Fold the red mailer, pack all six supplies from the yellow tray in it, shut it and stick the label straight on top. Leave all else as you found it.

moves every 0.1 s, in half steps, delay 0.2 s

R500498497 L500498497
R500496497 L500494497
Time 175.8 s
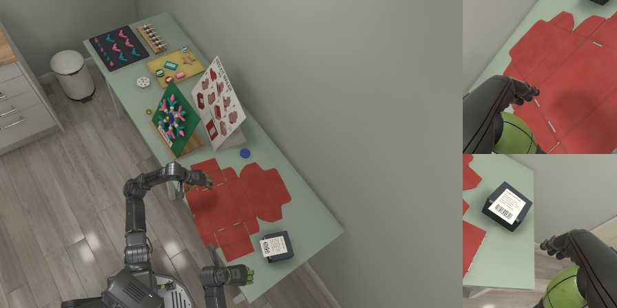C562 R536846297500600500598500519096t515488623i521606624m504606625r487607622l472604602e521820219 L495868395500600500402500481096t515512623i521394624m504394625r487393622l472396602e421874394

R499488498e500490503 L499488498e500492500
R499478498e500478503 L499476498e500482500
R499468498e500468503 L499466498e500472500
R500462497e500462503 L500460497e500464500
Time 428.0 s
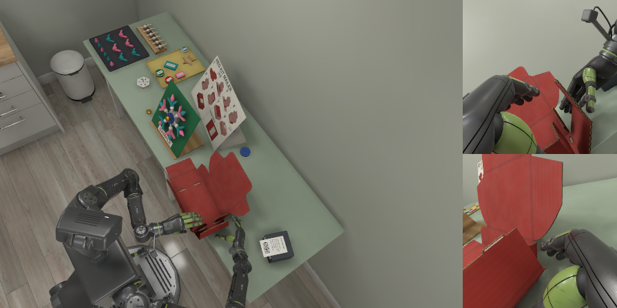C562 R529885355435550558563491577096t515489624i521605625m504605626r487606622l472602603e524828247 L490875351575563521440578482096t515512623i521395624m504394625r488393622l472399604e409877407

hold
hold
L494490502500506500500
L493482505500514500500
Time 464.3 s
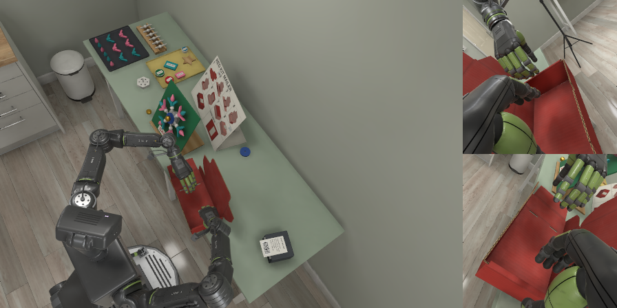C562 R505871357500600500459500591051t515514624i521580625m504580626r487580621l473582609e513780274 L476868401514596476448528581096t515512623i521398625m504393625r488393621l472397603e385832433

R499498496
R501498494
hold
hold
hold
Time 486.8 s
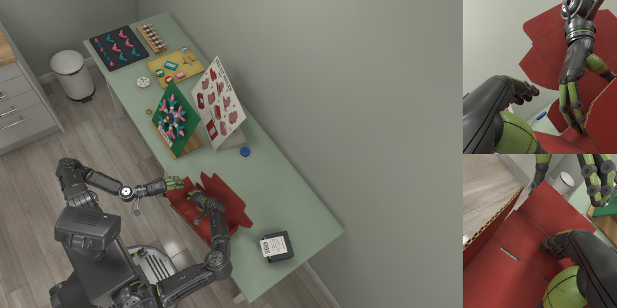C562 R494895383500600502427498569096t515488623i522606624m503608625r487607622l472605602e518814300 L467880397574564519438577483096t515519619i521394624m504394625r488393621l472396602e345861411

Rm501494502 L514482488501508502500
Rm501493502 L514480488501508502500
L512482486500508500500
Rm501493503 L513486484500508500500t501497501
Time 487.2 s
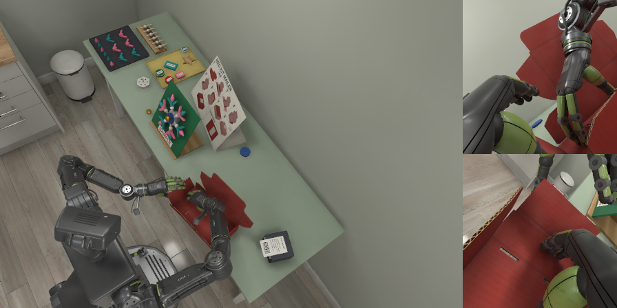C562 R494895383500600502427498569096t515488623i522606624m504608625r487607622l472605602e517814301 L469876394575564515437577487096t513519619i521394624m504394625r488393621l472396602e347859414

Rm501493503 L516486484500508500500
L516486484500508500500t502498501
R499516491m501492502 L514488485500508500500
L511490487498506501500t502499501
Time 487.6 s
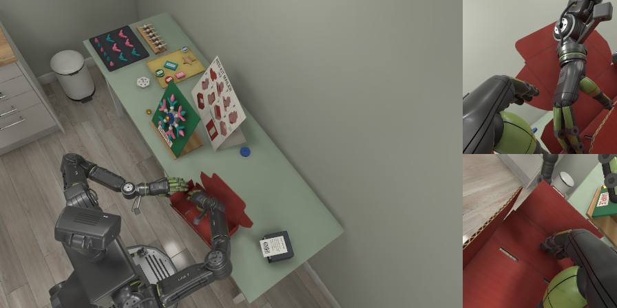C562 R494895383500600502427498569096t515488623i522606624m504608625r487607622l472605602e518814300 L472873391576564510437577491096t513517619i521394624m504394625r488393621l472396602e350859416

L509494491498504501500t503499501
L505496494
Rm500492502
hold
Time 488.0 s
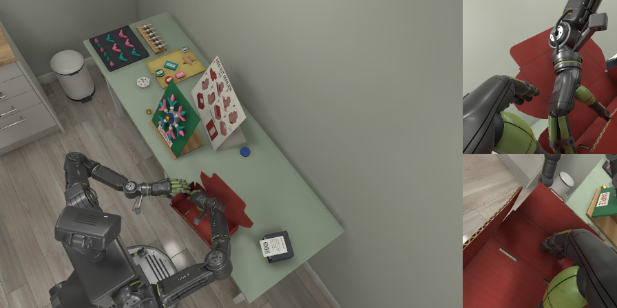C562 R494895383500600502427498569096t515488623i522606624m504607625r487607622l472605602e518814300 L474871389576564506436577494096t513517620i521394624m504394625r488393621l472396602e353859417

Rm501491502
hold
Lt503499501
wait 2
Lt503499500
Lt503500500
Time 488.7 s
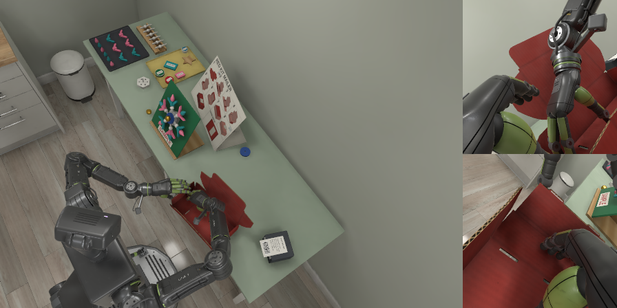C562 R494895383500600502427498569096t515488623i522606624m504607625r487607622l472605602e518814300 L474871389576564506436576494096t514517620i521394624m504394625r488393621l472396602e353859417

Rm501490502
Lt503499501
Rm501490503
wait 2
Lt502499500
hold
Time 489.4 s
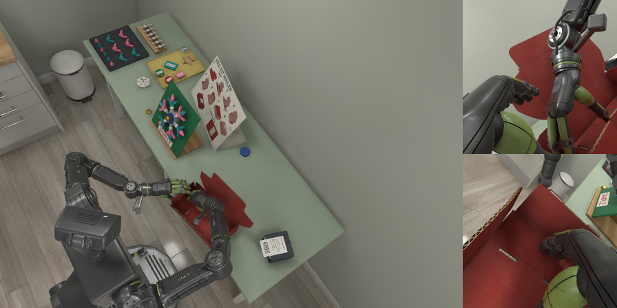C562 R494894383500600502427498569096t515488623i522606624m504607625r487607622l472605602e518814300 L474871389576564506436576494096t515517620i521394624m504394625r488393621l472396602e353859417

hold
hold
Rm501489502 Lt502500501
hold
Lt502499500
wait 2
